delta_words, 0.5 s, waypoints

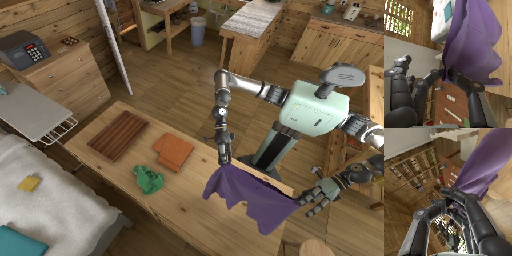R 170 760 377, 11 55 -83, 33 77 55, 0, tips 0 0 141, 23 -6 142, 0 14 151, -23 -8 141. L 461 759 204, -78 55 -29, 33 77 55, 0, tips 0 8 145, 23 -78 145, 0 -9 148, -23 -78 145. Base. Camera 1312, 2 80 60, 100 -2 0

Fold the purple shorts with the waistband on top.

R left 64 away 5 tipaway 2 tipright 1t500514491i500500500m500476489r500499499 L left 63 away 3 tipaway 3 cw 1 tipright 1t500477487i500499500m500537476r500500500 B500499500
